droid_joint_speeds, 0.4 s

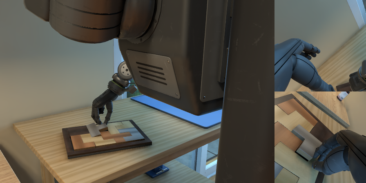R joints 84 27 -120 87 106 -22 -29, 505 -27 845, 0 0 -100, 25 97 0, 4, tips 13 31 104, 20 48 106, 5 47 105, -8 34 55, -18 32 50. L joints 113 17 -99 103 74 -81 88, 513 -24 1144, 0 0 -100, -100 0 0, 81, tips 13 10 103, 18 -89 104, 3 -90 105, -11 -90 102, -24 -88 86. Torso joints 767. Base. Camera -269 368 1204, 79 -55 -27, -57 -82 1

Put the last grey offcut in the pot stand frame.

[0.10, 0.01, -0.03, 0.07, 0.04, -0.02, 0.04, 0.94, 0.000, 0.000, 0.000, 0.000, 0.000, 0.000, 0.000, 0.000, 0.000, 0.000, 0.000, 0.000, 0.000, 0.000, 0.000, -0.02, 0.00, -0.01, 0.01, -0.02, 0.01, 0.02, 0.00, 0.000, 0.000, 0.000, 0.000, 0.000, 0.000, 0.000, 0.000, 0.000, 0.000, 0.000, 0.000, 0.000, 0.000, 0.000, 0.010, 0.000, 0.000, 0.000]
